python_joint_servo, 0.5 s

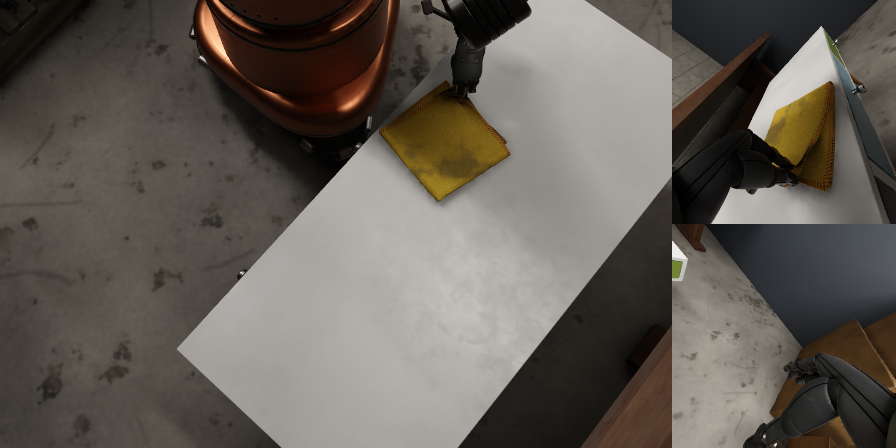R joints -9 47 -19 133 4 -37 -10, 427 -168 709, -1 0 -100, 100 0 -1, 81, tips 13 -10 103, 18 89 104, 3 90 105, -11 90 102. L joints 78 90 -35 107 -39 -94 0, 18 433 476, 13 11 -99, -79 -59 -17, 0, tips 8 -35 105, 14 -44 106, 6 -38 53, -8 -36 47. Torso joints 15. Camera 595 685 1678, -18 -20 -96, -66 75 -3
right.servo_j([-0.156, 0.829, -0.327, 2.330, 0.072, -0.654, -0.175])
right.gripper.move(0.081)
right.move_thumb(0.013, -0.010, 0.103)
right.move_index(0.018, 0.089, 0.104)
right.move_middle(0.003, 0.090, 0.105)
right.move_ring(-0.011, 0.090, 0.102)
left.servo_j([1.362, 1.575, -0.603, 1.876, -0.687, -1.648, -0.006])
left.gripper.move(0.000)
left.move_thumb(0.008, -0.035, 0.105)
left.move_index(0.014, -0.044, 0.106)
left.move_middle(0.006, -0.038, 0.053)
left.move_ring(-0.008, -0.036, 0.047)
torso.move(0.015)

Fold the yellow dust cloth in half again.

left.servo_j([1.391, 1.631, -0.575, 1.913, -0.681, -1.740, -0.080])
left.move_thumb(0.015, -0.061, 0.095)
left.move_index(0.019, -0.020, 0.094)
left.move_middle(0.006, -0.038, 0.052)
